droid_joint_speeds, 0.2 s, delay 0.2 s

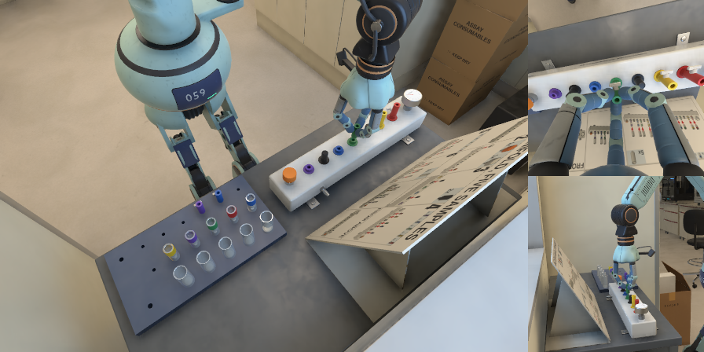R joints -21 33 98 -3 42 -28, 469 188 91, 0 2 -100, 64 77 1, 7, tips 0 -11 146, 11 6 146, -9 5 146. Torso joints 280. Base. Camera 746 -203 592, -48 27 -83, 56 83 -5

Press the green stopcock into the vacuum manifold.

[0.00, 0.07, 0.00, 0.00, -0.07, 0.00, 1.00, 0.000, 0.000, 0.000, 0.000, 0.000, 0.000, 0.000, 0.000, 0.000, 0.000, 0.000, 0.000, 0.00]
